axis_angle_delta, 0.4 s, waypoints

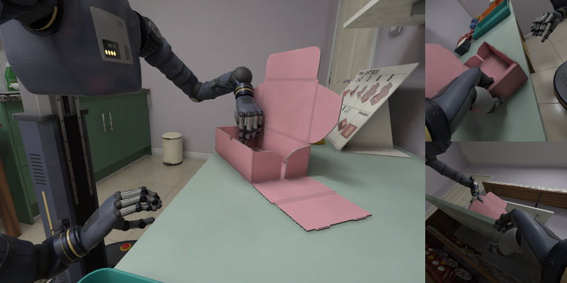R 264 -126 725, 72 63 -29, 22 19 96, 37, tips 15 21 125, 21 73 126, 4 73 125, -13 73 122, -27 75 109. L 438 142 839, 2 -7 -100, -33 94 -7, 2, tips 17 -31 124, 21 -50 124, 4 -47 125, -11 -47 120, -27 -48 109. Base. Camera 496 -507 1011, -22 94 -27, 97 24 1

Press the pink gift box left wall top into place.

right position: 1.3 1.6 -0.7; rotation: 0.42 -0.54 -0.73 4.4; gripper: 3.7; thumb: 0.0 0.0 0.0; index: 0.0 0.0 0.0; middle: 0.0 0.0 0.1; ring: 0.0 0.0 0.0; little: 0.0 0.1 0.0
left position: 3.0 0.5 0.0; rotation: 0.05 0.02 -1.00 16.3; gripper: 0.0; thumb: -0.2 -3.2 -1.4; index: -0.2 2.2 -1.3; middle: 0.2 1.4 -0.9; ring: 0.0 0.0 0.0; little: 0.0 0.0 0.0
base: 0.0 0.0 0.0
